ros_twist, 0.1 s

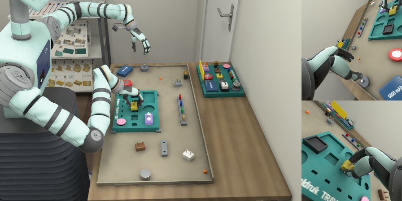R 455 18 860, 10 10 -99, 99 -1 10, 23, tips 13 21 104, 18 56 105, 4 56 105. L 481 344 949, 0 0 -100, -85 53 0, 49, tips 13 -8 105, 18 -70 106, 4 -70 106. Base. Camera 514 -1069 1670, 1 81 -59, 100 -2 -1

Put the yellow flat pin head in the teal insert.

right_twist: {linear: {x: 0.000, y: 0.000, z: 0.000}, angular: {x: 0.00, y: 0.00, z: 0.00}}
right_gripper: {position: 0.008}
right_thumb: {thumb_x: 0.000, thumb_y: 0.000, thumb_z: 0.000}
right_index: {index_x: 0.000, index_y: 0.000, index_z: 0.000}
right_middle: {middle_x: 0.000, middle_y: 0.000, middle_z: 0.000}
left_twist: {linear: {x: 0.000, y: 0.000, z: 0.000}, angular: {x: 0.00, y: 0.00, z: 0.00}}
left_gripper: {position: 0.049}
left_thumb: {thumb_x: 0.000, thumb_y: 0.000, thumb_z: 0.000}
left_index: {index_x: 0.000, index_y: 0.000, index_z: 0.000}
left_middle: {middle_x: 0.000, middle_y: 0.000, middle_z: 0.000}
cmd_vel: {linear: {x: 0.000, y: 0.000}, angular: {z: 0.00}}
